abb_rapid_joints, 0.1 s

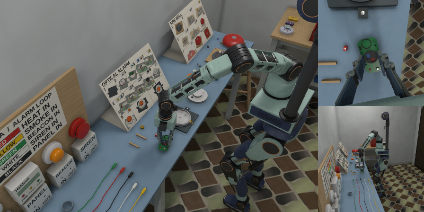R joints -70 58 -23 78 26 49 109, 366 488 837, 0 0 -100, -94 -35 0, 34. Torso joints 380. Base. Camera -194 1249 2046, 43 -55 -71, -79 -61 -1
MoveAbsJ [-69.7,57.6,-23.2,78.3,25.8,49.3,108.9], vmax, fine, tool0;
g_MoveTo 34.5;
Set_torso [379.7];
Set_base [0.0,0.0,0.0];

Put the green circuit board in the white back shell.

MoveAbsJ [-69.9,56.5,-23.5,78.4,25.4,50.3,109.1], vmax, fine, tool0;
g_MoveTo 26.1;
